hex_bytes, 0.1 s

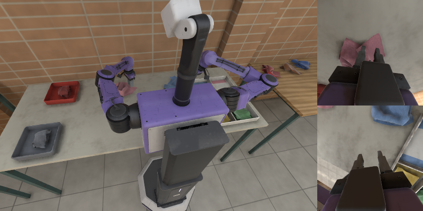R 223 651 795, -41 91 10, 74 27 61, 44. L -208 818 930, 0 100 1, 58 0 -81, 28. Base. Camera 1667, 2 76 65, 100 -3 0

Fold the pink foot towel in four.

8008008008008008008867D87DC7E67FE800758A12800800800
